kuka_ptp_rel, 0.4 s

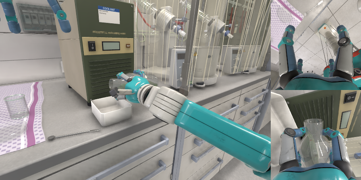R joints 9 23 -20 110 -35 -35 112, 564 -267 110, 100 0 0, 0 -83 56, 82, tips 0 -37 122, 25 0 123, 0 59 123, -67 0 120. L joints 107 26 -71 82 -73 96 -10, 419 -12 273, 0 0 -100, 0 -100 0, 126, tips 0 73 123, 73 0 123, 0 -73 123, -73 0 123. Torso joints 511. Camera 155 -51 246, 79 -51 -33, -54 -84 0

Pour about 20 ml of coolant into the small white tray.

R: GRIP(67.5)
